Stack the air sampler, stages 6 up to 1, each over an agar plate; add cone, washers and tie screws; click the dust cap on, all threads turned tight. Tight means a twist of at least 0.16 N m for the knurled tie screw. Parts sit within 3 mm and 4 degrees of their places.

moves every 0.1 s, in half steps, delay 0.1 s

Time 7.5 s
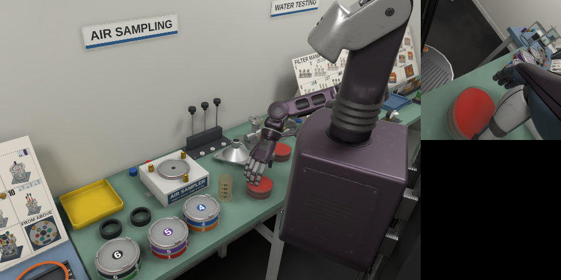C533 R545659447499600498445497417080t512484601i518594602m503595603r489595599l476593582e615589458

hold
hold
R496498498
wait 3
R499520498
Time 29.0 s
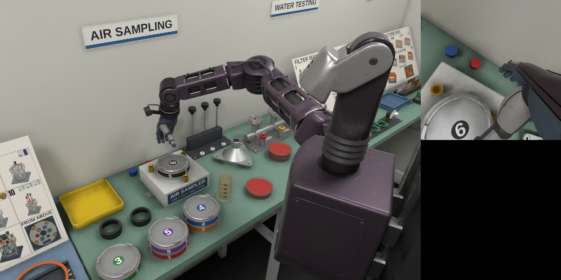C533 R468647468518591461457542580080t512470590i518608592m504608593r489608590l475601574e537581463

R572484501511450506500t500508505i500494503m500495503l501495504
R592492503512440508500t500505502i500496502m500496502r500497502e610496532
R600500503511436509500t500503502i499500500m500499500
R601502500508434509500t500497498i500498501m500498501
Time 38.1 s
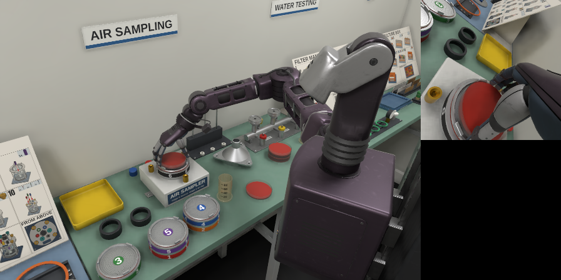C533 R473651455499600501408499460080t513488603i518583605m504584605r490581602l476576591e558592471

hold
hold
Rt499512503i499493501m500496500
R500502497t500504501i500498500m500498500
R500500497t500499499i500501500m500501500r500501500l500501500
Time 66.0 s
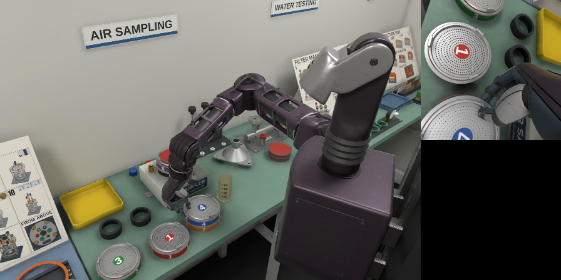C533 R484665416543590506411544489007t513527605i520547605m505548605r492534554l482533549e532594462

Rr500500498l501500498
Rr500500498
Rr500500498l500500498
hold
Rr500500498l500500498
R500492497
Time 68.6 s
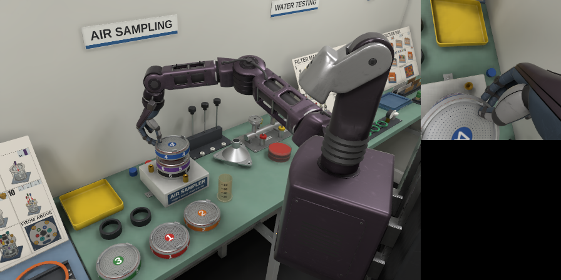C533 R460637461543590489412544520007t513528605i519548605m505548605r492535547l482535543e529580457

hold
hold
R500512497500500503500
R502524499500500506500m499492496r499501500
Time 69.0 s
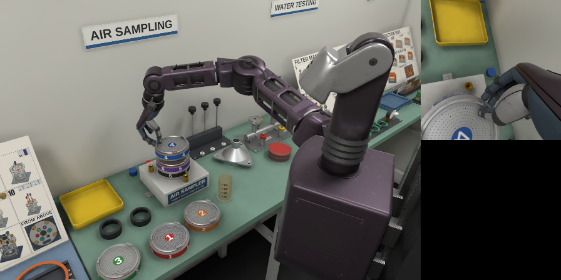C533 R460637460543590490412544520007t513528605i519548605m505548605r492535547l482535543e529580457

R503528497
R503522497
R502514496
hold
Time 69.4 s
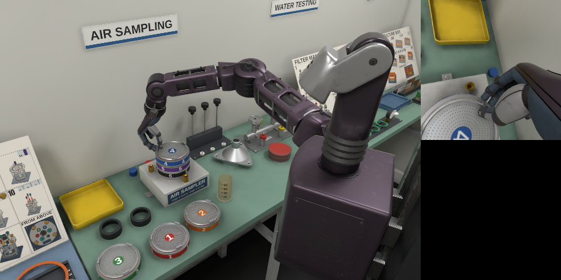C533 R460642460540591489411542520007t513528605i519548605m505548605r491536547l482535543e530582459

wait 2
R500500497t500506498i500498499m500496498
Rt499500500i500499500m500499500
Rt500498500i500502500m500502500
R502496499t500496500i500504500m500505500
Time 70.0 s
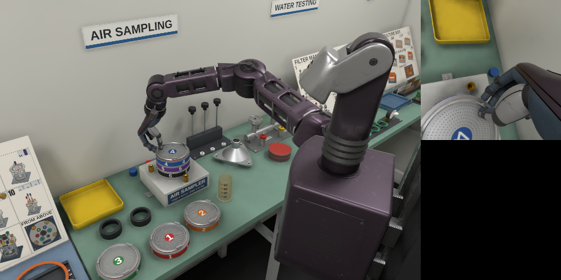C533 R460643460540591489411542520008t512527605i520548605m505547605r491536547l482535543e530583459

R502486499t500494500i500508500m500509500r500500501l500500501
R500474497501500502500r500500503l501498504
R500466497t500498500r500499503l500499503
R500466497r500498505l501498504
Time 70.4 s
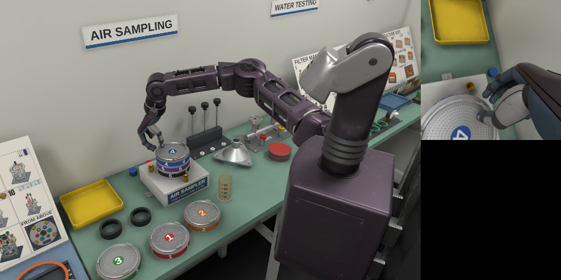C533 R460641460540591490411542520020t512522605i520555605m505555605r491536548l482535544e530582459

R500476497m501500500r500499503l500499503
Rr500500503l501499503
Rr500500502
hold
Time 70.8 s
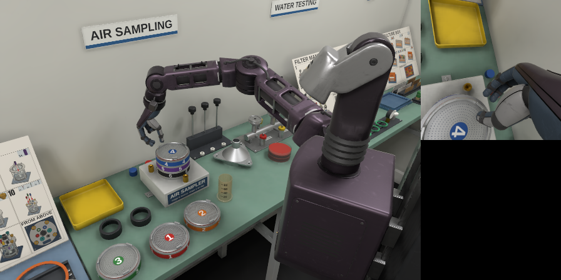C533 R460636460540591490411541520022t512521605i520556605m505557605r491535553l482533549e530580458

Rr500500501l500500501
Rt500499500i500503500m500501500
Rt500487501i501517500m500510500r500501504l500500501
Rt498467498i500536495m499527499r499505523l501500512
Rt500457490i498542489m499540493r497537542l497518534
Rt501463486i497534486m498542486r498569530l492551533
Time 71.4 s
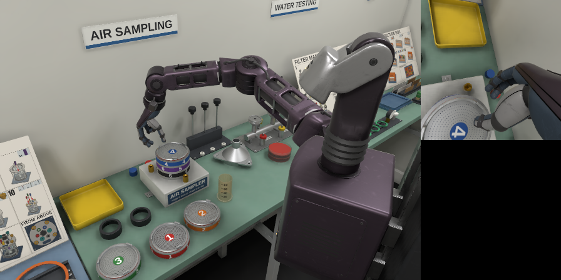C533 R460636460540591490411541520049t512508606i520574605m506568606r491534562l482532553e530580458

Rt500477486i498521488r499571508l492569509
Rt501489491l493554488
Rm499505496l500524485
Rt501498498l501508492
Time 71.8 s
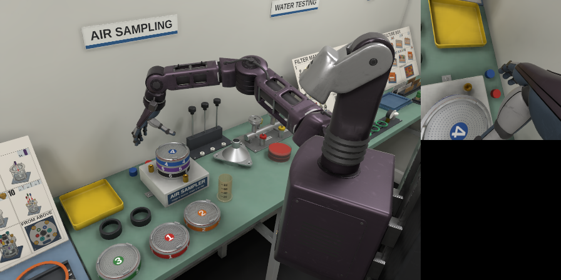C533 R460636460540591490411541520080t512471591i518609591m504608592r489607591l474597579e530580458

Rt500499499m500501499l501504495
Re499492498
Re499490498
Re498488501
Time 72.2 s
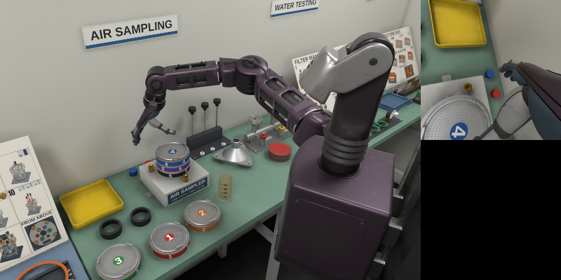C533 R460636460540591490411541520080t513469589i518610590m503610591r489611588l474605570e530580458

hold
R502500499e500488503
Re498486501
Re497482503
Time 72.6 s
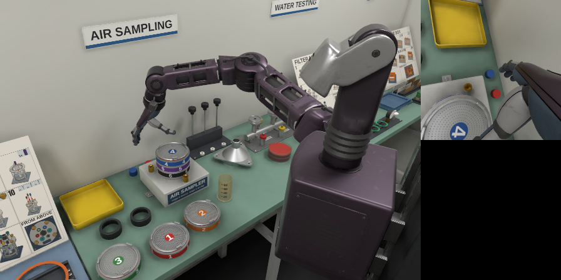C533 R460636460540591490411541520080t513469589i518610590m503610591r489611588l474605570e530578458

Re497482503
Re497480503
Re497482503
Re497482503
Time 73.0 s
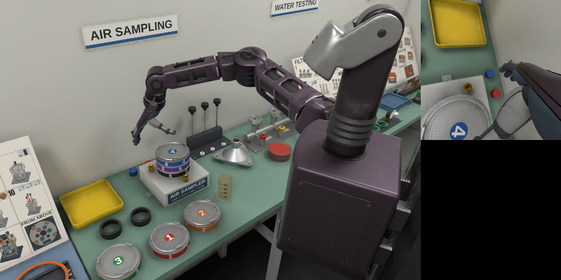C533 R460636460540591490411541520080t513469589i518610590m503610591r489611588l474605570e529574459

Re494482502
Re493478501
Re494478500
R500500497e494482500
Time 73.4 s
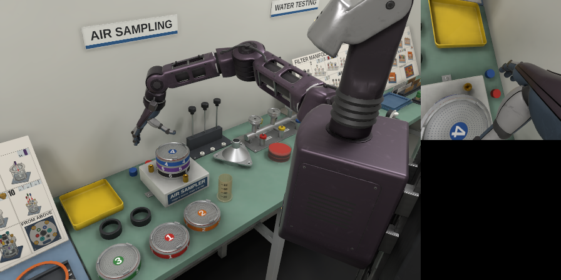C533 R460636460540591490411541520080t513469589i518610590m503610591r489611588l474605570e529570459

Re494484500
Re494482500
Re493478498
Re492478497
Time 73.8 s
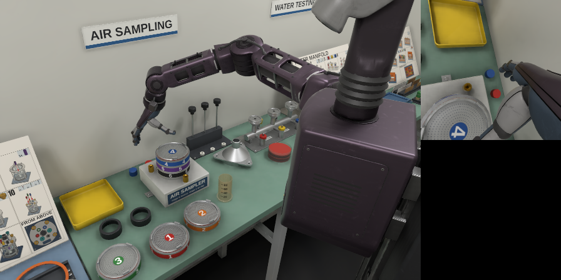C533 R460636460540591490411541520080t513469589i518610590m503610591r489611588l474605570e527566459

Re492482497
Re495484497
Re495482497
R502498499e493484495
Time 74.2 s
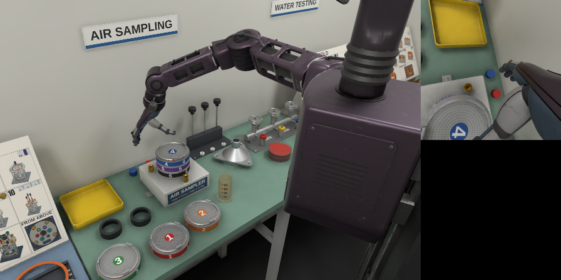C533 R460636460540591490411541520080t513469589i518610590m503610591r489611588l474605570e526562458

Re492482494
Re491482492
Re493484492
Re495488494
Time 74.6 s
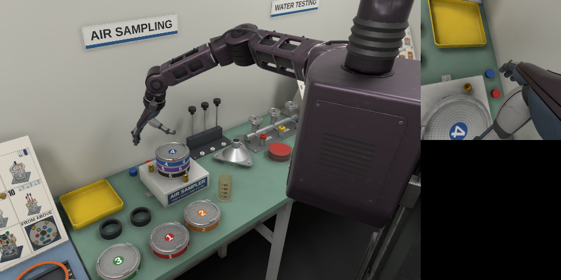C533 R460636460540591490411541520080t513469589i518610590m503610591r489611588l474605570e524559457

Re496492495
R500496497
Re497494497
hold
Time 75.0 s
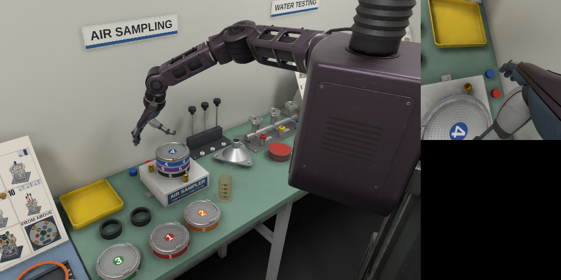C533 R460636460540591490411541520080t513469589i518610590m503610591r489611588l474605570e523557456

hold
hold
hold
R504474499501508502500t500501501i500498502m500498502r500496503l501499502
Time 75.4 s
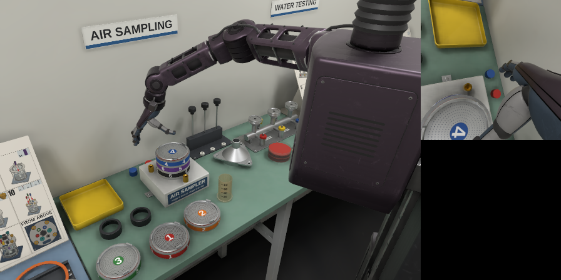C533 R460636460540591490411541520080t513469589i518610590m503610591r489611588l474605570e523557456

R511454501501514504500t500508507i500488509m500488509r500487510l502491510
R526446506502520506500t500511509i500488509r500487509l502490510
R549456514502522506500t500510508i500487509m500488509l501490509
R575478525504528507500t500507504i500495503m500496503r500494503l501496504e583474547
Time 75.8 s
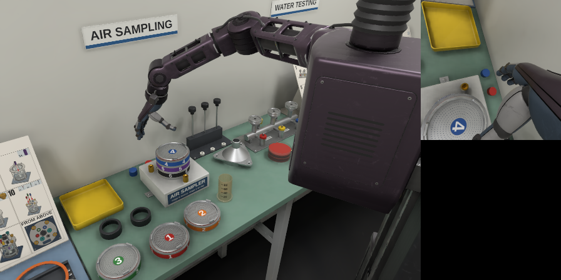C533 R462630461537592488412539528080t513475595i518601597m503602598r489601596l476598578e527551459

R598500534503534510500t500504502i500496503m500496503l500497502e605492552
R620520539505540512500t500502501i500499500m500499500e627510552
R632528543508544512500t500498498i500496502m500496501l500499501
R636532541509546511500t500496497i500499500m500499500
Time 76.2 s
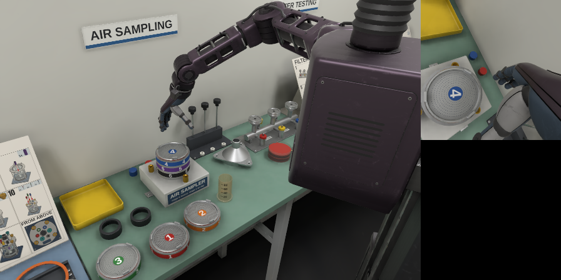C533 R480629467527595483418532548080t513482600i518595601m503596602r490595599l476592582e547548468

R637534543511548509500t500501501i500501500m500501500
R637534543511548509500t500504502i500499500m500501500
R636534544511546509500t500509503i500496501m500498500
R636536544512546508500t500510503i500494502m500497501
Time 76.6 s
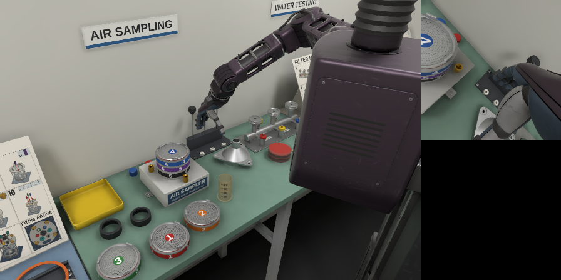C533 R506636476515597483435522573080t513482600i518594601m503595602r490595599l476593582e572552472

R637536546514548507500t500498499i500503499m500501500
R634534543515548505500t500500501i500502499m500500501
R634534543515546505500t500496499i500504499m500501500
R632534543514546504500
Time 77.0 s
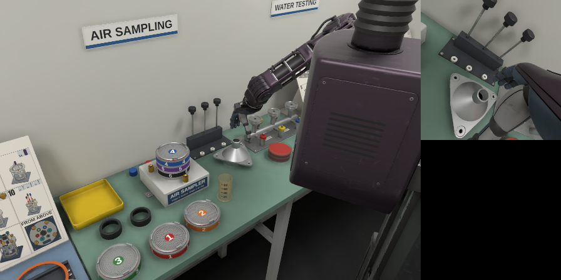C533 R533643485504599489461512591080t513486601i518593602m503594603r490595599l476593583e593554468

R633536544515546503500
R626540542514546501500
R609542535513540500500
R576542524510530499500
